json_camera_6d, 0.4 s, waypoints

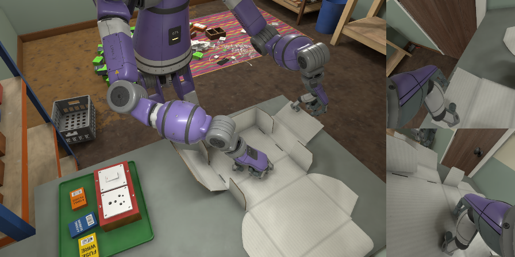R 185 142 782, 3 68 73, 98 11 -14, 29, tips 15 16 107, 16 78 107, 6 44 75, -10 40 66. L 394 -52 875, -32 63 71, -95 -25 -20, 29, tips 16 -17 107, 16 -78 106, 6 -44 74, -10 -41 66. Base. Camera 677, -3 -67 -74
{"right": {"position": [0.185, 0.142, 0.782], "rotation": [0.172, -0.726, 0.665, 0.985, 0.107, -0.138], "gripper": 0.029, "thumb": [0.015, 0.016, 0.107], "index": [0.016, 0.078, 0.107], "middle": [0.006, 0.044, 0.075], "ring": [-0.010, 0.040, 0.066]}, "left": {"position": [0.394, -0.052, 0.875], "rotation": [-0.047, 0.734, -0.678, -0.947, -0.248, -0.203], "gripper": 0.029, "thumb": [0.016, -0.017, 0.107], "index": [0.016, -0.078, 0.106], "middle": [0.006, -0.044, 0.074], "ring": [-0.010, -0.041, 0.066]}, "base": [0.000, 0.000, 0.000]}

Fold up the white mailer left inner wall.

{"right": {"position": [0.184, 0.152, 0.794], "rotation": [0.166, -0.733, 0.660, 0.986, 0.105, -0.131], "gripper": 0.032, "thumb": [0.015, 0.015, 0.108], "index": [0.015, 0.083, 0.109], "middle": [0.006, 0.044, 0.075], "ring": [-0.010, 0.040, 0.066]}, "left": {"position": [0.378, -0.047, 0.866], "rotation": [-0.119, 0.732, -0.671, -0.939, -0.302, -0.163], "gripper": 0.025, "thumb": [0.016, -0.016, 0.107], "index": [0.017, -0.069, 0.106], "middle": [0.006, -0.044, 0.075], "ring": [-0.010, -0.041, 0.066]}, "base": [-0.001, 0.000, 0.000]}
